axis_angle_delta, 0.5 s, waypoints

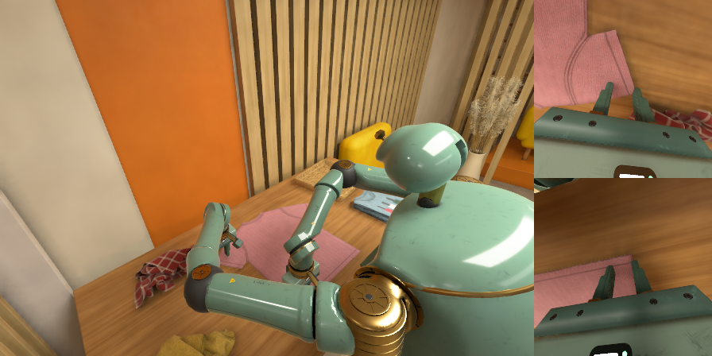R 348 153 791, 0 0 -100, 0 100 0, 30. L 659 236 791, 15 0 -99, 0 100 0, 34. Base. Camera 37 504 1477, 67 -55 -50, -66 -75 -6

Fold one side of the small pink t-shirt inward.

right position: 0.1 -0.1 -1.8; rotation: 0.44 -0.67 0.60 0.1
left position: 0.0 -0.2 -1.6; rotation: 0.05 1.00 -0.08 0.7
base: 0.0 0.0 0.0
